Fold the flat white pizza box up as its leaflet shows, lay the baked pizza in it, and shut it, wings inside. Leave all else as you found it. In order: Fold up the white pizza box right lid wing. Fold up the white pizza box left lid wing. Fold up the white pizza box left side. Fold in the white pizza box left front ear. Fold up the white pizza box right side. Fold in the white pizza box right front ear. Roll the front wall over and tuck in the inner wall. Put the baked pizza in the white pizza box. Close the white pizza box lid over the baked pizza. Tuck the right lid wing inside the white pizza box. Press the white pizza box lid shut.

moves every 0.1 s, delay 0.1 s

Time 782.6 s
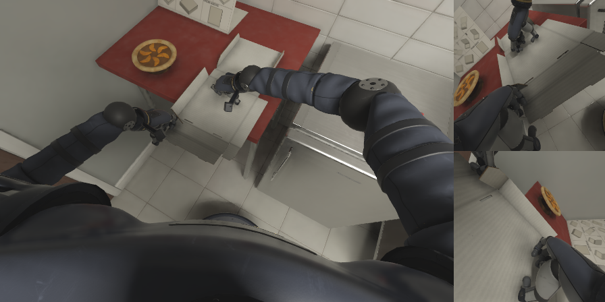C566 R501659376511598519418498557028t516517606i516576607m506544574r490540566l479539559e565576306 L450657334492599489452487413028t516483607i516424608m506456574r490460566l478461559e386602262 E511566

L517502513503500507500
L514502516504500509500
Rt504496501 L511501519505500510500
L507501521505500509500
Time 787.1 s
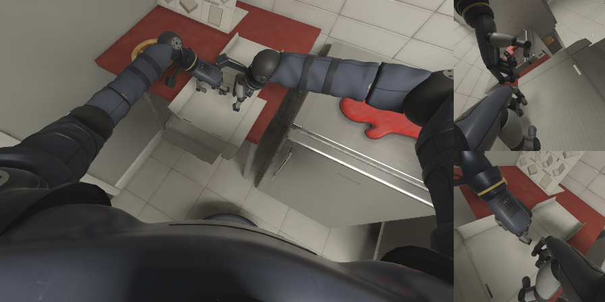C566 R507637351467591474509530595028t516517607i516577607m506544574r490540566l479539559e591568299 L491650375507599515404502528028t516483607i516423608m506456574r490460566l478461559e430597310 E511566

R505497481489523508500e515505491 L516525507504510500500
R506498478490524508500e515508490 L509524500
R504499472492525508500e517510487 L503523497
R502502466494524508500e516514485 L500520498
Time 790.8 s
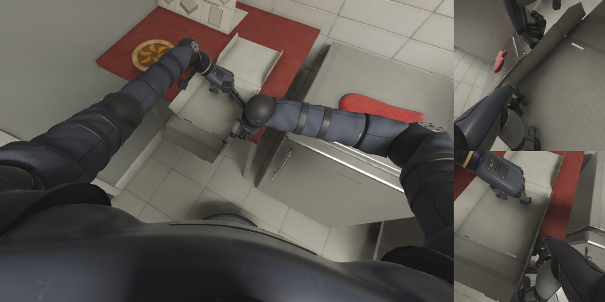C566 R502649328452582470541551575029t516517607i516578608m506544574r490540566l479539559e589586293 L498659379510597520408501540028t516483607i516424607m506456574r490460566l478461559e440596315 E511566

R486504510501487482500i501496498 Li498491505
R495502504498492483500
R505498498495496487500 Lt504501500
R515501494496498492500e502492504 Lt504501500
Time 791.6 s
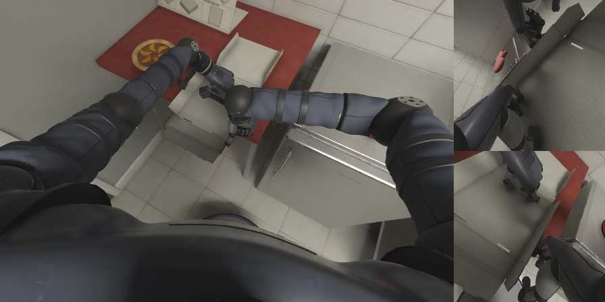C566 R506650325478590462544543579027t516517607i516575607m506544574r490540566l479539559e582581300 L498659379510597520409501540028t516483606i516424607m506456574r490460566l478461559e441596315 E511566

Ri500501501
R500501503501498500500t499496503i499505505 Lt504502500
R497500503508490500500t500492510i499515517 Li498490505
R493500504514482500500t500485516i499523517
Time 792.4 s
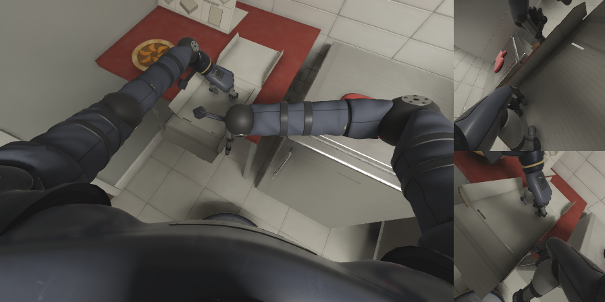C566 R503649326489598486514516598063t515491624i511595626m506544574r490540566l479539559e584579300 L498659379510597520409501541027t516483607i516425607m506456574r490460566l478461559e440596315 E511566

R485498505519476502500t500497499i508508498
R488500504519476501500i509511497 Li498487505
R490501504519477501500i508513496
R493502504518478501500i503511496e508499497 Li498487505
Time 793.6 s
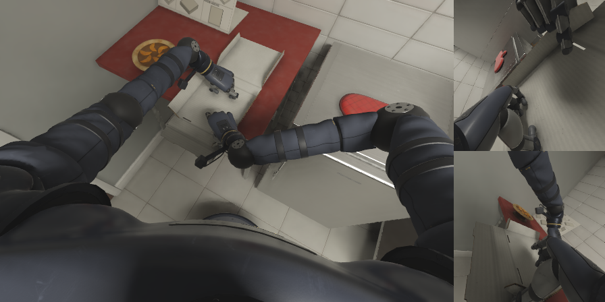C566 R490649335486593535466462586072t515487622i515605624m506544574r490540566l479539559e582584298 L499659379510597520409501541027t516483606i516424607m506456574r490460566l478461559e441596315 E511566

R505500522500518500500e482506502 Li498485505
R508500520500519500500t501501500e485508500
R512501518499519500500e486508499
R514501517499518500500 L498522497
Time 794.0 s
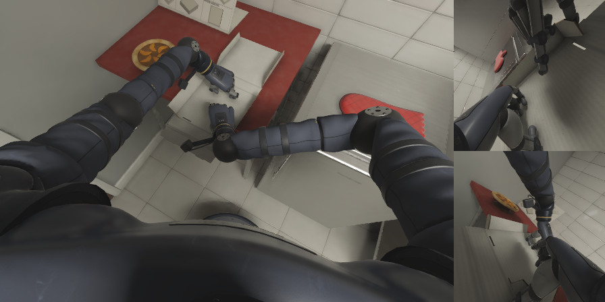C566 R493648344497593537494463593072t516488622i515605624m506544574r490540566l479539559e573588298 L499659379510597520409501540028t516483607i516424607m506456574r490460566l478461559e441596315 E511566

R516501516500515500500t500502500
R518501515500513500500t500504501 Lt504503501
R520501513500512500500
R520501510500511500500t499504501 L499521497
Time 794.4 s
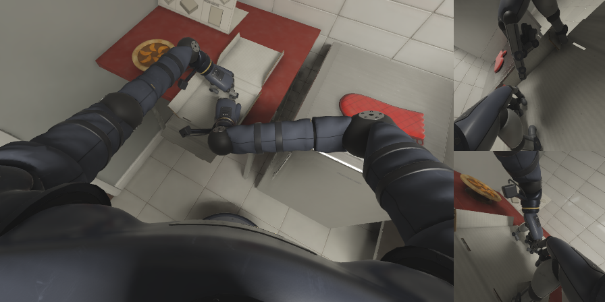C566 R500648349505593537513462592070t517490623i515605624m506544574r490540566l479539559e572590297 L499659379510597520409501540028t516483607i516424607m506456574r490460566l478461559e441596315 E511566

R520501507500510500500
R517501506500508500500e503499500 Li498485505
R501502503500499500500t498501500
R484503500500491499500
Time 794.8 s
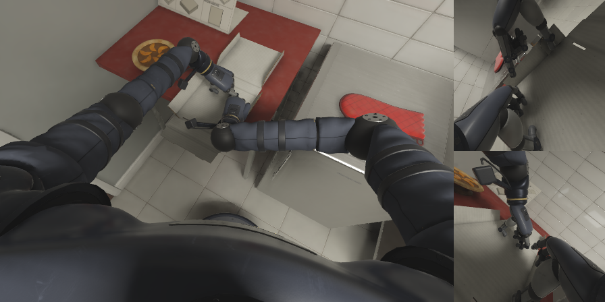C566 R506648350508592537521462590067t516492623i515605624m506544574r490540566l479539559e573590297 L498659379510597520409501540028t516483607i516424607m506456574r490460566l478461559e441596315 E511566

R476503496499486499500
R477503493499485500500t499499500 Lt503503501
R480503490499483501500t500496500e503495503
R481503488500481501500t500496500e506493503
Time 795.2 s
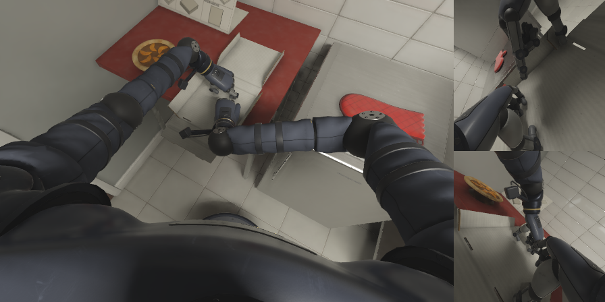C566 R497648346502593538504462593068t515492623i515605624m506544574r490540566l479539559e572589297 L499659379510597520408501540028t516483607i516423607m506456574r490460566l478461559e441596314 E511566

R484502486500479500500t500497500e511491503
R488499485499479500500e514489503 Lt503504501
R493488490499485500500e514485504
R498477497500492500500e511483505
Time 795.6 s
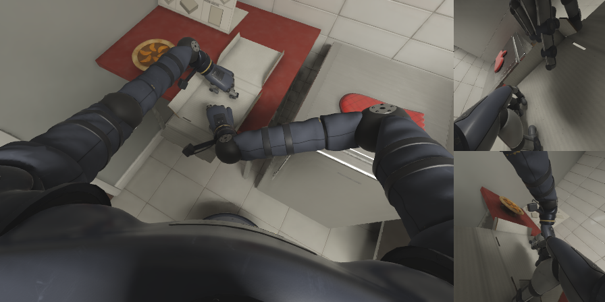C566 R490647339491593537477462590072t515488623i515605624m506544574r490540566l479539559e576586299 L499659379510597520408501540028t516483607i516423607m506456574r490460566l478461559e441596315 E511566

R500472500500496501500e509482506
R501474501499498501500
R500485502
R500496503
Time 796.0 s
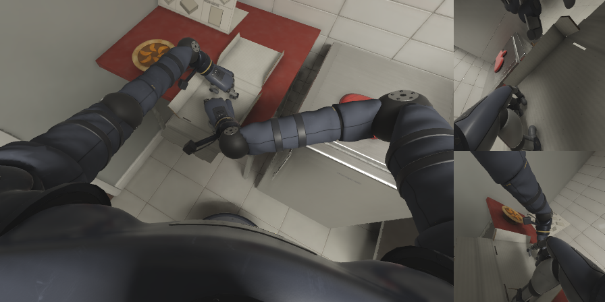C566 R489635338488592536472462588071t515488623i515605624m506544574r490540566l479539559e580578301 L499659379510597520408501540028t516483607i516423607m506456574r490460566l478461559e441596315 E511566

hold
R501502504
hold
hold
R502503503
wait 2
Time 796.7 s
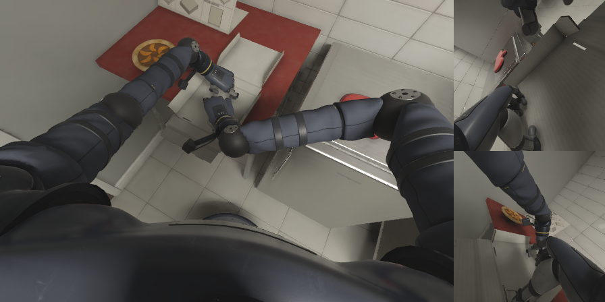C566 R489635338488593536472462588071t515488623i515605624m506544574r490540566l479539559e580578301 L499659379510597520408501540028t516483607i516423607m506456574r490460566l478461559e441596314 E511566

hold
hold
hold
hold
hold
hold
hold
hold
hold
hold
Lt502504501
hold
hold
Li498486505
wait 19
Li498487505
hold
hold
hold
hold
R521504511489501497500t500506501i500490501
R541506519479501493500t500513501i500483499e527470502 Lt503504500
R550505522475502493500t500514501i500484496e529461502
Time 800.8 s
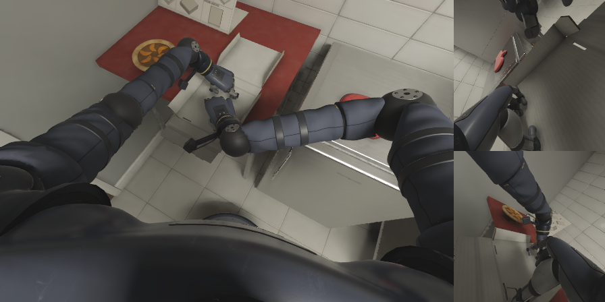C566 R495636340492596527472472592066t515490624i515599625m506544574r490540566l479539559e586573302 L499659379510597520408501540028t516483607i516423607m506456574r490460566l478461559e441596315 E511566

R548505520474502493500i500486487
R546505521475501493500i500488485
R543505523477498493500t500501497i500495491
R536508527484490493500t500505493i500497494
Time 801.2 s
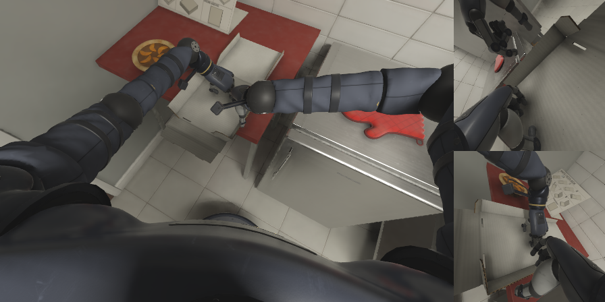C566 R515638346503600492472509596043t515503625i515578611m506544574r490540566l479539559e593560302 L499659379510597520408501540028t516483607i516423607m506456574r490460566l478461559e441596315 E511566

R527510530491482494500t501511486
R517511530498477495500t501511484
R510512528503474497500t500507493i500498500 Li498486505
R507513527505474498500t499506502i501492498m500500498r500500498l500500499e494505502
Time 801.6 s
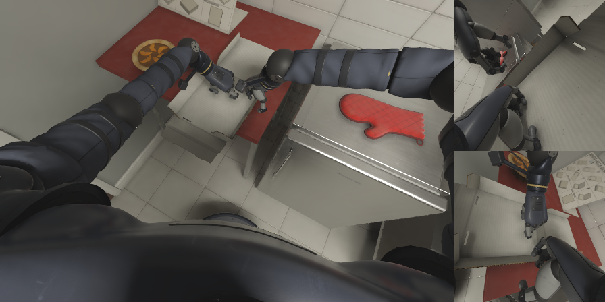C566 R526641357515598484449521584030t516515610i516577607m506544574r490540566l479539559e592559303 L499659379510597520408501540028t516483607i516423607m506456574r490460566l478461559e441596314 E511566

R507513527505474498500t500501497i500500501m500500501r500500501l501500500
R507517527505475498500t500504497i501497499m500500499r500500499l500500499
R506525523505478498500t500499495i499505501m500500501r500500501l500500501
R505532516503486498500 Lt503503501
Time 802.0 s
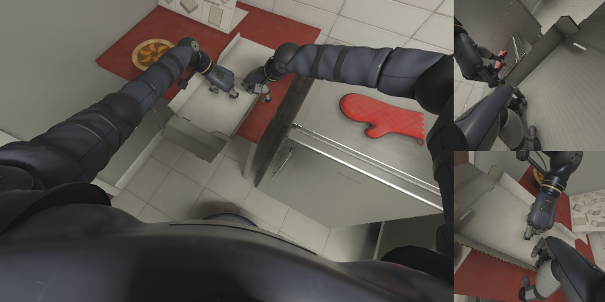C566 R528647367521598498423518561024t516519608i517573607m506544574r490540565l479539559e587564303 L499659379510597520408501540028t516483607i516423607m506456574r490460566l478461559e441596314 E511566

R501532509
R495521507498499495500
R489507509495501491500
R486499511492502488500
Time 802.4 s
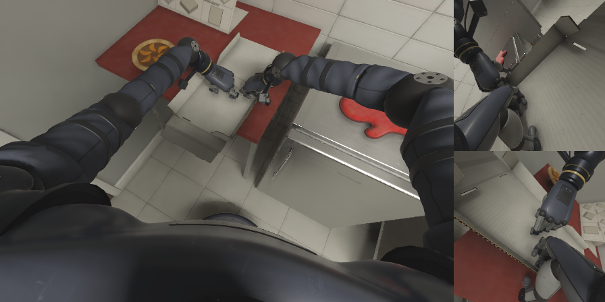C566 R527656371526596500419522554028t515518607i516577607m506544574r490540566l479539560e577570305 L498659379510597520408501540028t516483607i516423607m506456574r490460566l478461559e440596314 E511566

R487500510492502487500
R491504507495501491500
R497509504 Lt503503500
R500513503e493511497
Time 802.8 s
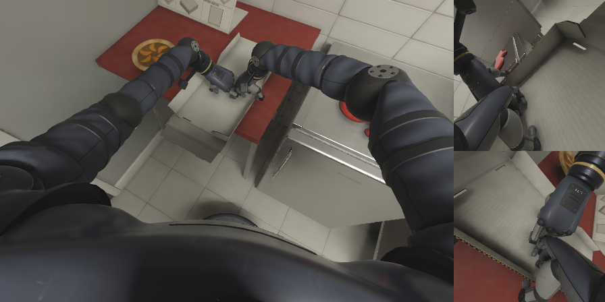C566 R524656373540591491425538554028t515517607i516576607m506544574r490540566l479539560e565571307 L499659379510597520408501540028t516483607i516423607m506456574r490460566l478461559e441596315 E511566

R501516502499500500500e494514495
R501515501 Lm500501501r500499501
Ri499505502
R502514500i499506503
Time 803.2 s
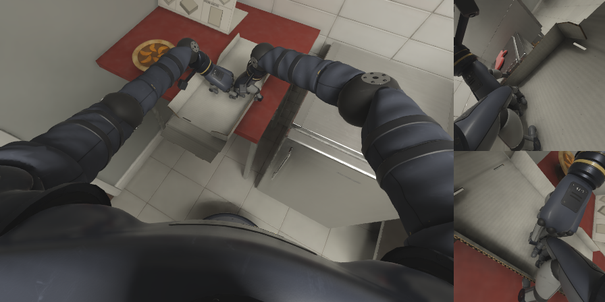C566 R523657374538592492424536554027t516517607i517573606m506544574r490540566l479539560e564574307 L498659380510597520408502540028t516483607i516423607m506456574r490461565l478461559e441596315 E511566

Rt501501499i499507503 Lr499499502
R502514500i499508504 L499520497i498487505
R501517500 L497510497
R501520500i498509504 L495499496r499498502
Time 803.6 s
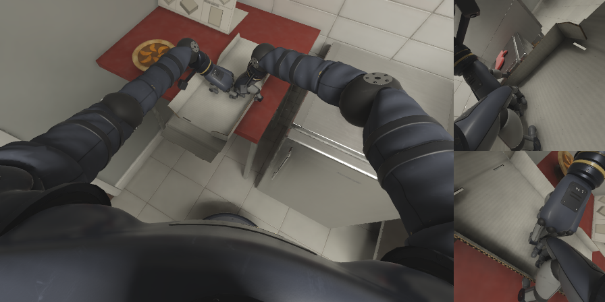C566 R523657374537593493424535554026t516517607i517572606m506544574r490540566l479539560e565574307 L498659380510597520408502539029t517484607i516422608m506457575r490460566l478461559e440597315 E511566

Ri498511504 L491488495499500502500t500501500i499491503
Ri498514505 L485479496499497501500t498498499i500498500r500499501
Ri497515505 L478475496497491501500i501509497r501500500
Rt499501499i497516505 L474478494495484501500t498498499i502511496r501501499
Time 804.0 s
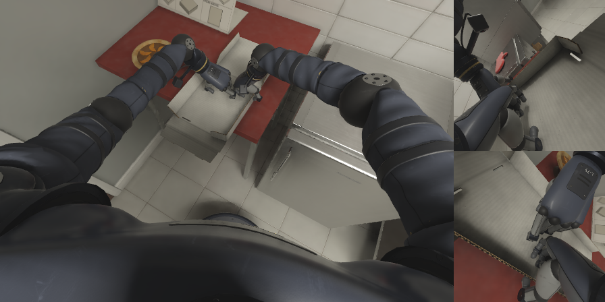C566 R522658374536593493423534554025t517517607i517570605m506544574r490540566l479539560e564574306 L494653376509598519408501538036t518485607i514411612m506457575r489459567l478461560e432598313 E511566

Ri497518505 L474483494494480501500i502509497
Ri497519506 L476487495494478501500i501505498
Ri497520506 L479490495494478501500
Ri497521506 L480492496494479501500
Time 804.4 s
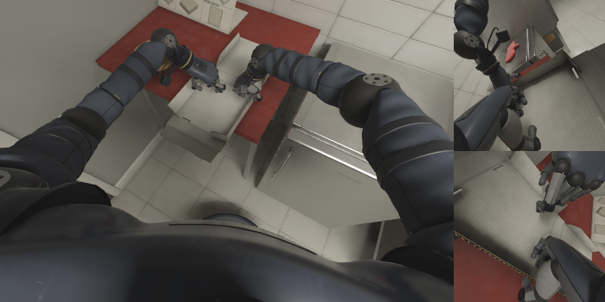C566 R523658374536593493423534555025t516517606i517571606m506544574r490540566l479539560e565574307 L482643371502599513400501508027t516483606i516423608m506457575r490460567l478461559e415599304 E511566

Rt499500500i496522506 L487496499495487500500
Ri496523506
R503520499i496523505
Ri497524505
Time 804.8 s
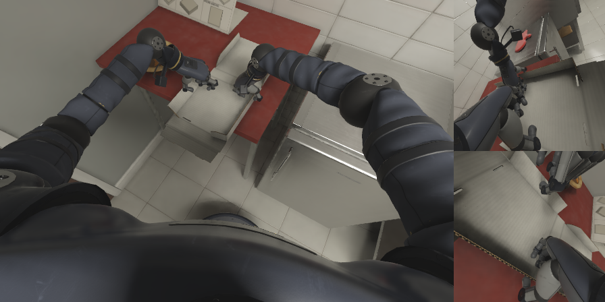C566 R523657374536593493423534555025t516517607i517571606m506544574r490540566l479539560e565574307 L478641369500600509400501492027t516483606i516423607m506457575r490460567l478461559e411599302 E511566

Ri497525505
Ri497526504
hold
Ri497527504 L500505506
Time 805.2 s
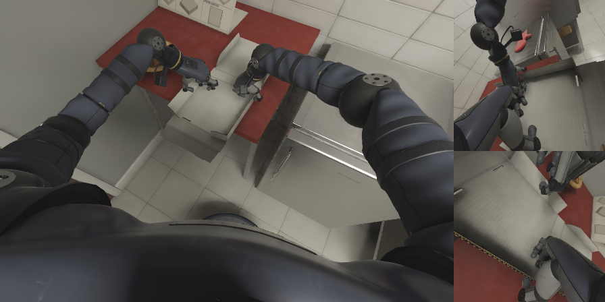C566 R523658374536593493423534555026t516517607i517572606m506544574r490540566l479539560e565574307 L478641369500600509400501492027t516483606i516423607m506457575r490460567l478461559e411599302 E511566

hold
hold
Ri497527504
hold
Ri496528503
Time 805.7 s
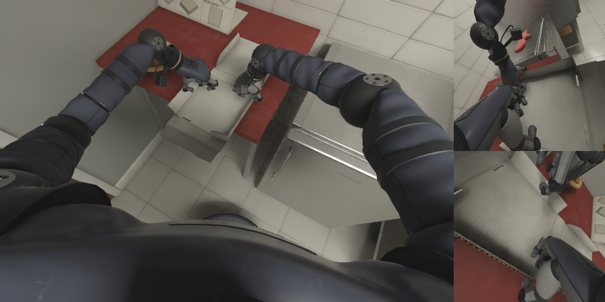C566 R523658374536593493423534555026t516517607i517572605m506544574r490540566l479539560e565574307 L478641370500600509400500492027t516483606i516423607m506457575r490460567l478461559e411600302 E511566

Rt500500499 Lt500501501i500499502
Lt501505508i500493510m500499511
Ri496528504 Lt503514515i502482516m499489531
Lt499523515i505476513m499460546
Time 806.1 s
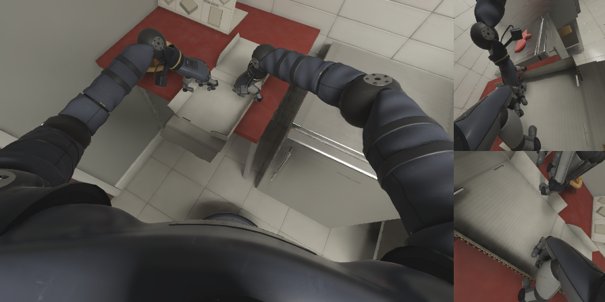C566 R523658374536593493423534554027t516517606i517573605m506544574r490540566l479539560e565574307 L478641370500600509400500492030t516484609i516421611m506457577r490460567l478461559e411600303 E511566

Lt498522509i507481506m500441537
Lt498514502m501455518
Lm501472503
Lt499503499i501499500
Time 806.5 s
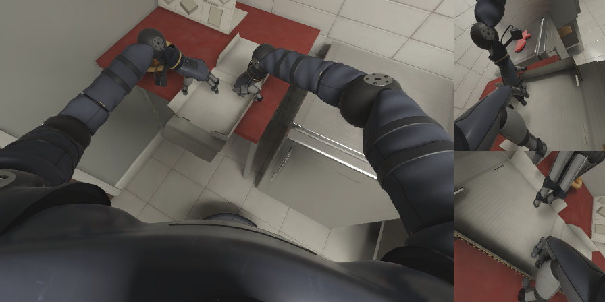C566 R523658374536593493423534554026t516517606i517573605m506544574r490540566l479539560e565574307 L478641370500600509400500492094t516509624i522395624m505404626r490460567l478461559e411600303 E511566

hold
Lt500500501i499502501m499500500r500502499
Lt503483502i498507502m498514501r500501505
Lt503481502i498512503r499499507
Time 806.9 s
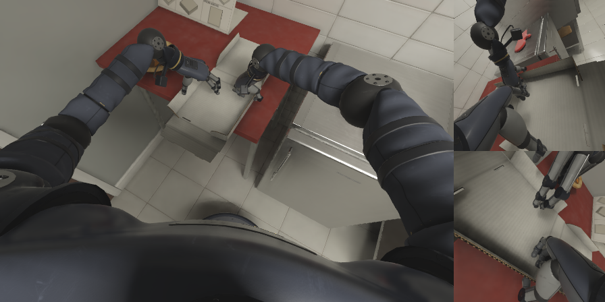C566 R523658374536593493423534554026t516517606i517573605m506544574r490540566l479539560e565574307 L478641370500600509400500492096t515511623i523395625m505395626r490461566l478461559e411600303 E511566

Lt502492501i499509502m499515500r498499508
Lt500505500i500508501m500514499r498498508
Lt500505500m500513499r499497508
Ri497528504 Lt501494499i500505500m500510499r500497508
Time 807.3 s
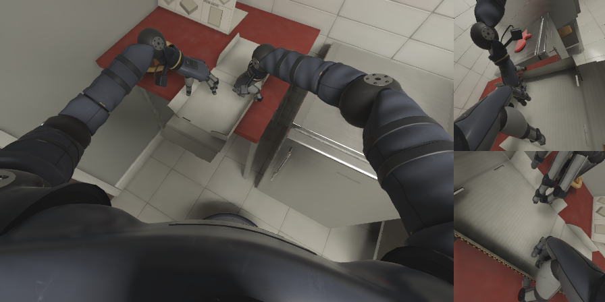C566 R523658374536593493423534554026t516517606i517573605m506544574r490540566l479539560e565574307 L478641370500600509400500492074t517501626i521408627m504416626r488460577l478461559e411600303 E511566

Lt501489500i500505500r500496508
Lt501491499i500505500r500495508
Lt501490498i500505499m500501500r500495508
Lt501493499i500504499r500494507
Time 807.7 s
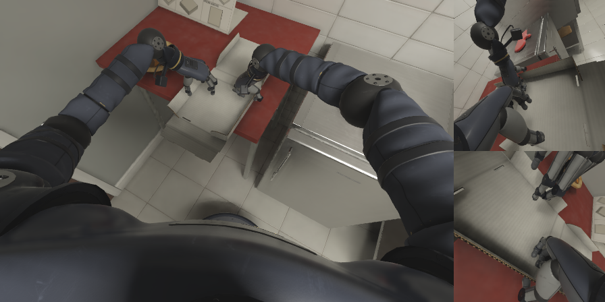C566 R523658374536593493423534554026t516517606i517573605m506544574r490540566l479539560e565574307 L478641370500600509400500492059t518492626i521413627m504423625r488455586l479461559e411600303 E511566

Rt500499500 Li500504499r500493507
Ri497529504 Li500505499r500493507
Li500505499r500492506
L499504505499499500500r500492506
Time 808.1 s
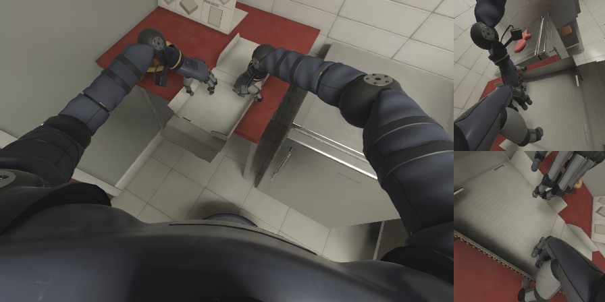C566 R523658374536593493423534554027t516516607i517573605m506544574r490540566l479539560e565574307 L478641370500600509400500492048t519485625i521420626m504423625r488446597l479461559e411600303 E511566

L493503499499492499500r500491506
Rt499501499 L486501491500484498500r499491505
L482501485500479498500r499490505
L482500484499478498500r499490504
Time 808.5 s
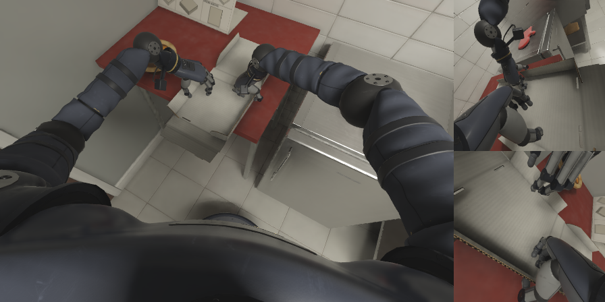C566 R523658374536593493423533554027t516516607i517573605m506544574r490540566l479539560e564574307 L475640367500600509402502481047t519485625i521422625m504423625r488436603l479461559e406601298 E511566

L482500485499479497500r500490504
L483500485499479497500r500489503
L483501485499478498500r500489502
L483501485499478498500r499488502
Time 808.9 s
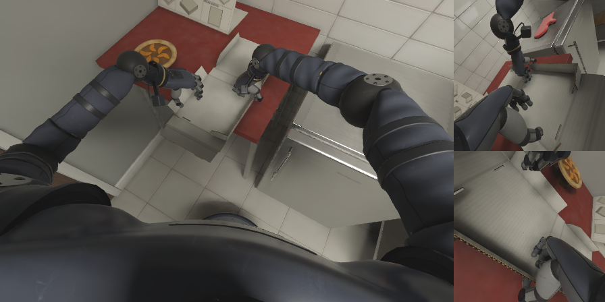C566 R523658374536593493423533554027t516517607i517574605m506544574r490540566l479539560e565574307 L467638357501600509415506447047t519485625i521422625m504423625r488421609l479461559e393601281 E511566

L483501486499479497500r499488501
Ri497528504 L483500486499479497500r499488500
L483500486499478498500r499490500
Rt500501500 L483500486499478498500r500493501
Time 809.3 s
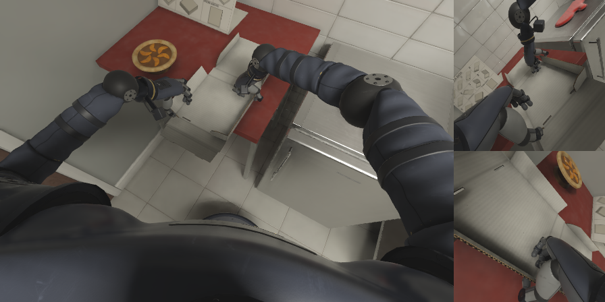C566 R523658374536593493423533555027t516517607i517574605m506544574r490540566l479539560e565574307 L460637348502599510436509423047t519485625i521422625m504423625r486406610l479461559e387601269 E511566

L482501485499478498500r500495501
Ri497527504 L482502484499479498500r500496501
L479506479500480497500r500496501e501506456
L475510474503482497500r500496501
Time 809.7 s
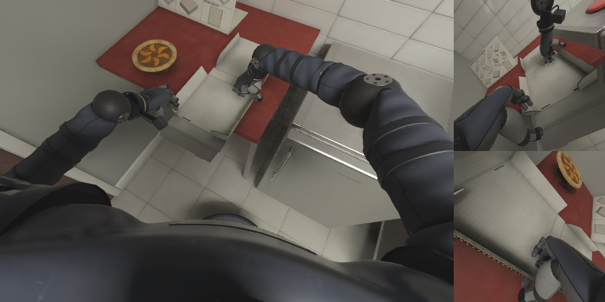C566 R523658374536593493423533554027t516517607i517574605m506544574r490540566l479539560e565574307 L453636339503599511464511407047t519485625i521422625m504423625r486399611l479461559e386603253 E511566

L473517472505488497500r500496501
L474524475507494497500r500496501
Rt499500499 L478532480509498498500r500496501
L482537485510499498500r500496501
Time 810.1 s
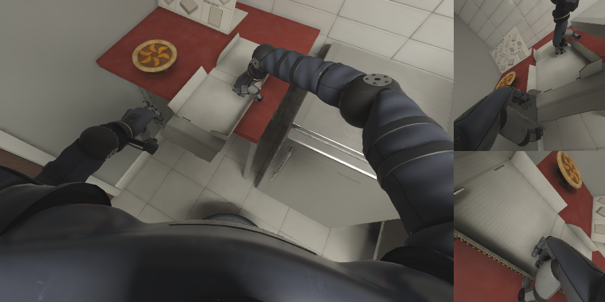C566 R523658374536593493423534554027t516517607i517574605m506544574r490540566l479539560e565574307 L442642326506598521480522405047t519485625i521423625m504423625r486394613l479461559e387599226 E511566

Rt500500499i497526504 L486539491509500498500r499496500
L490541497508500499500r499495500
L495542501506500499500r499495500
L499542503505500499500r500496500
